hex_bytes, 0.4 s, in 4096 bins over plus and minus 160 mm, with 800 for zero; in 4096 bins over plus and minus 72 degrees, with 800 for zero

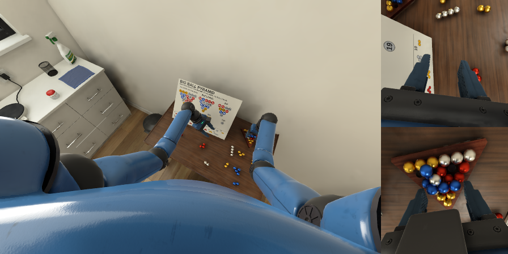R 418 856 383, 0 100 0, 95 0 -32, 65. L 120 787 388, 60 76 -25, -60 22 -77, 49. Base. Head 9 62. Camera 903, 0 88 47, 100 0 0

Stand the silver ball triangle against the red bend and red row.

7F880577E8007FF8073E07B18607C27ED7E28167B5800800800800800
